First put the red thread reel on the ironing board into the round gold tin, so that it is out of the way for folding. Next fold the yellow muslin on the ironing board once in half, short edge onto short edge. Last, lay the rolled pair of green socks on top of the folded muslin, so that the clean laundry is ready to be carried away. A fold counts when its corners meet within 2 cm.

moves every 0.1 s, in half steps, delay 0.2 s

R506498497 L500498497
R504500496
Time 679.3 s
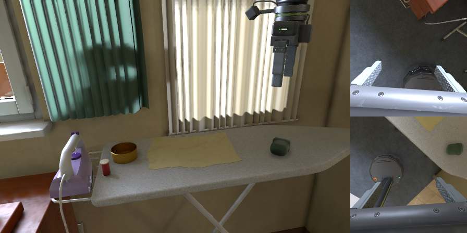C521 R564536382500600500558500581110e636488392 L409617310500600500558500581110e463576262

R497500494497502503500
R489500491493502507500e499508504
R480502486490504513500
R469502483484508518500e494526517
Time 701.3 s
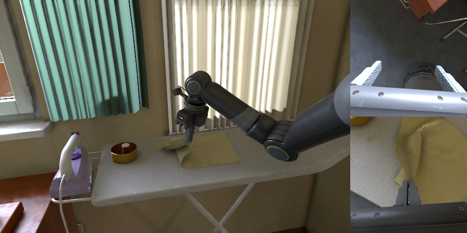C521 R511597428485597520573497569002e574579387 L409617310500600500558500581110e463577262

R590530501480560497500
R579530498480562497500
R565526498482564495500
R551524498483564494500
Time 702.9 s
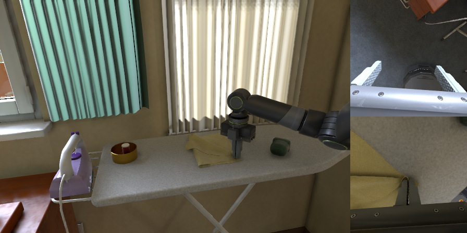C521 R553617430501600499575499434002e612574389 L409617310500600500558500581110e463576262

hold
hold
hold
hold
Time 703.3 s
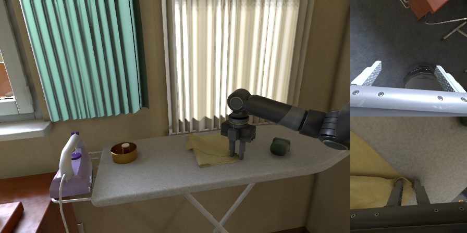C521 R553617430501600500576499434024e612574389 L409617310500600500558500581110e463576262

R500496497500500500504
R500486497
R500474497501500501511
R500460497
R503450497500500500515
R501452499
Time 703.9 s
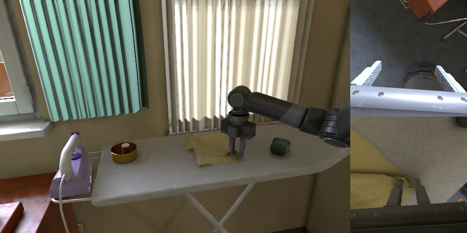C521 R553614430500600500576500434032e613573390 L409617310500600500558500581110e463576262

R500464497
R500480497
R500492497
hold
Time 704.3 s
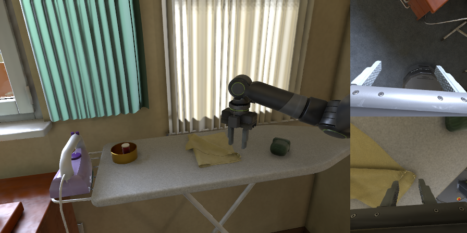C521 R553605430500600500576500435039e614568393 L409617310500600500558500581110e463576262

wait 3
R500498497
hold
hold
R484498501500490500500
R465500507500476500500
R446500513501464499500
R432500519501456499500
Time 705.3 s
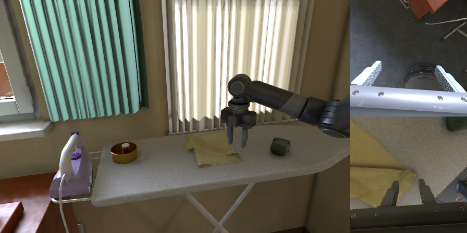C521 R551605431500600500578500437039e612568394 L409617310500600500558500581110e463576262

R426500521500450500500
R426498521500448500500
R426498521501448501500
R425498520501448501500
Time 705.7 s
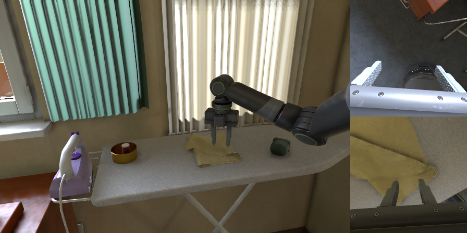C521 R537606435501600500594499465039e594573394 L409617310500600500558500581110e463576262

R423498521501448501500
R425498523501448501500
R426500521501450501500
R429500519503452500500
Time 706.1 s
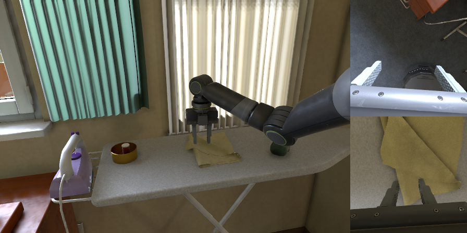C521 R520606440500600499600500504039e573570394 L409617310500600500558500581110e463577262

R445498515503460500500
R462496509501472501500
R482496504501486501500
hold
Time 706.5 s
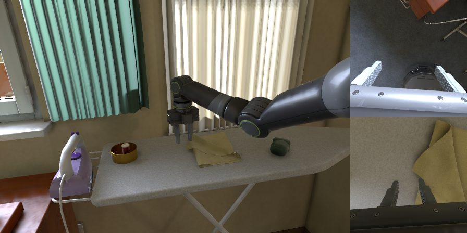C521 R504606445500600500592500539039e556563394 L409617310500600500558500581110e463577262

hold
R503498497500500500500
hold
hold
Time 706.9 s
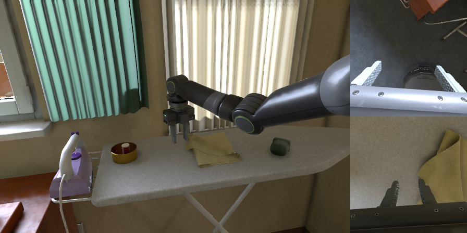C521 R502606446500600500589500545039e554561394 L409617310500600500558500581110e463577262

R510506502500492500500
R520516506500482500500
R523522506500474500500
R520524506500472500500
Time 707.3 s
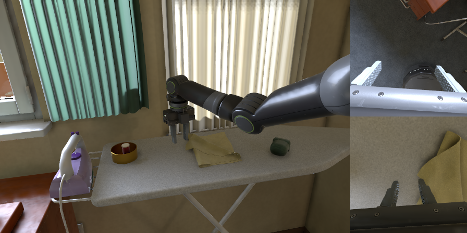C521 R502607447500600500588500547039e554561394 L409617310500600500558500581110e463577262

R518528505500482500500
R513532502
R507526499
R503518497
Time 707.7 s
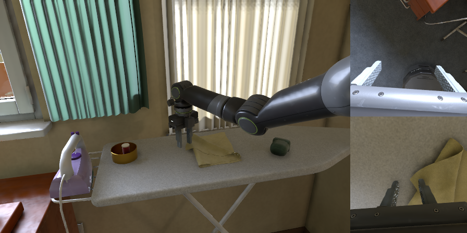C521 R507613449500600500578500562039e556562394 L409617310500600500558500581110e463577262

R501508496
R501500496
hold
hold
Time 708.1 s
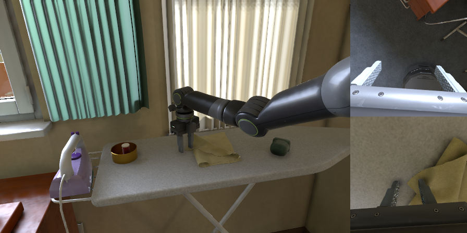C521 R507618449500600500578500562039e556563394 L409617310500600500558500581110e463577262

hold
R501500496
R501502496
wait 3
R503502497501500501491
R508502500501500499500
R511502503503500497482
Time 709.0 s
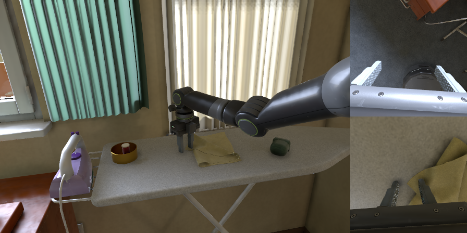C521 R507618449501600500578499562039e556563394 L409617310500600500558500581110e463577262

R513502504
R513502504500500500475
R511502503
R510500502499500501492
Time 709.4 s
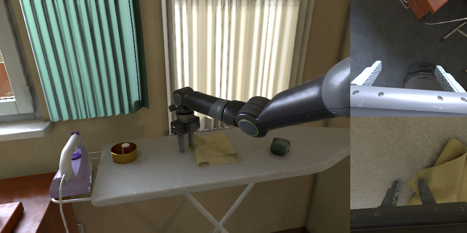C521 R509618450502600502578497562031e556563394 L409617309500600500558500581110e463577262

R513500504500500500493
R511502503
R508502500500500500495
hold
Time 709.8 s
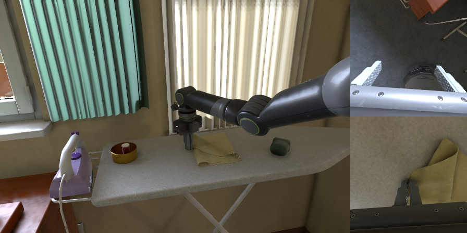C521 R511618452502600501578498562004e557562395 L409617310500600500558500581110e463577262

hold
R508484500
R514468506501500501500
R520450512503498503500
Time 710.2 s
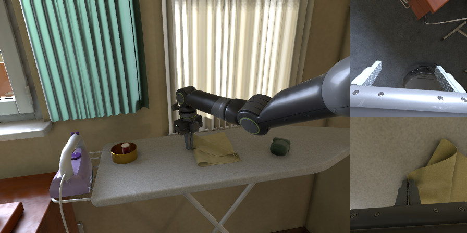C521 R511618452502600501578498563002e557562395 L409617309500600500558500581110e463577262

R528438515
R535432519503496503500
R541430528507494504500
R552438536510492507500
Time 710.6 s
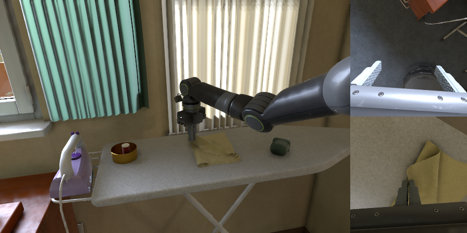C521 R515609455501600502577498563002e562561398 L409617310500600500558500581110e463577262

R560450545508490509500
R567478549508488509500
R569508551510488507500
R564534549510490507500
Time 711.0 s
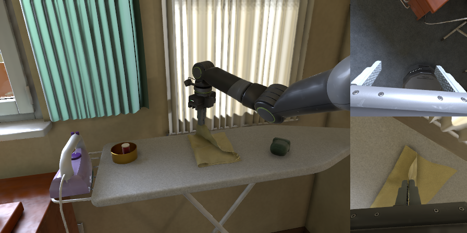C521 R526596464495600508573498568002e573556403 L409617310500600500558500581110e463577262

R557548542508492509500
R549554533506494506500
R541552528506496503500
R529544519
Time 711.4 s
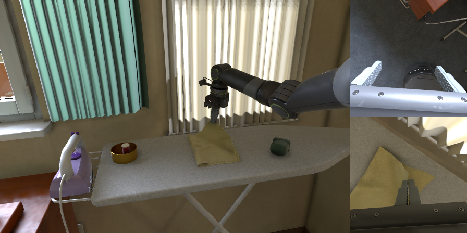C521 R540602475488598513568498573002e584555405 L409617310500600500558500581110e463577262

R521532510503498500500
R510514504
R503502497
R500496494501500501500
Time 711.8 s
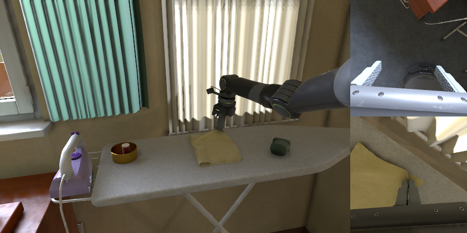C521 R547613481487598515566497575002e584555405 L409617310500600500558500581110e463577262

hold
hold
hold
hold
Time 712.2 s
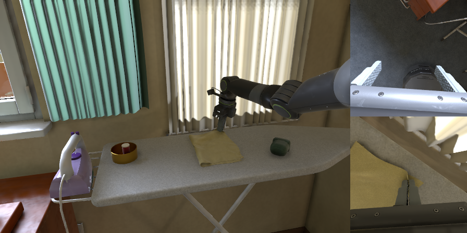C521 R547613481486598516566497575002e584555405 L409617310500600500558500581110e463577262

R502496493
R502494493
hold
hold
hold
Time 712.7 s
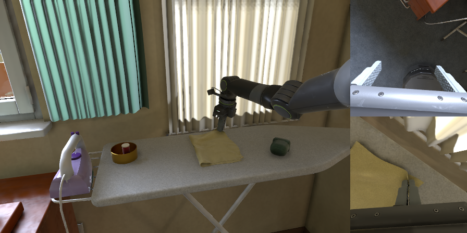C521 R547613481486598516566497575002e585556405 L409617310500600500558500581110e463577262

R507506496
R513514496
R513516496
R511512497500498500514
